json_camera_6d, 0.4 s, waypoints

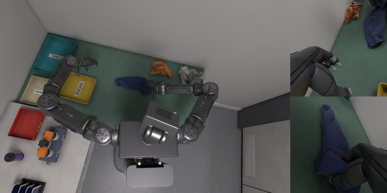R 22 -59 1278, -12 29 95, -69 -71 13, 7, tips 13 27 105, 18 47 106, 3 46 105, -11 40 102, -23 41 92. L -372 -201 1162, -4 26 97, -83 53 -17, 45, tips 13 -10 104, 18 -68 105, 3 -68 105, -10 -68 102, -23 -70 92. Base. Camera 1213, 11 -30 -95
{"right": {"position": [0.022, -0.059, 1.278], "rotation": [-0.710, 0.643, -0.287, -0.694, -0.708, 0.131], "gripper": 0.007, "thumb": [0.013, 0.027, 0.105], "index": [0.018, 0.047, 0.106], "middle": [0.003, 0.046, 0.105], "ring": [-0.011, 0.040, 0.102], "little": [-0.023, 0.041, 0.092]}, "left": {"position": [-0.372, -0.201, 1.162], "rotation": [0.551, 0.811, -0.194, -0.834, 0.526, -0.169], "gripper": 0.045, "thumb": [0.013, -0.010, 0.104], "index": [0.018, -0.068, 0.105], "middle": [0.003, -0.068, 0.105], "ring": [-0.010, -0.068, 0.102], "little": [-0.023, -0.070, 0.092]}, "base": [0.000, 0.000, 0.000]}

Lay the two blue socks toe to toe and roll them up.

{"right": {"position": [0.023, -0.055, 1.281], "rotation": [-0.716, 0.636, -0.289, -0.666, -0.746, 0.009], "gripper": 0.000, "thumb": [0.012, 0.031, 0.104], "index": [0.017, 0.044, 0.105], "middle": [0.003, 0.044, 0.104], "ring": [-0.010, 0.040, 0.103], "little": [-0.023, 0.041, 0.092]}, "left": {"position": [-0.372, -0.201, 1.161], "rotation": [0.551, 0.811, -0.194, -0.834, 0.526, -0.170], "gripper": 0.045, "thumb": [0.013, -0.010, 0.104], "index": [0.017, -0.069, 0.105], "middle": [0.003, -0.068, 0.105], "ring": [-0.010, -0.068, 0.102], "little": [-0.023, -0.070, 0.092]}, "base": [0.000, 0.000, 0.000]}
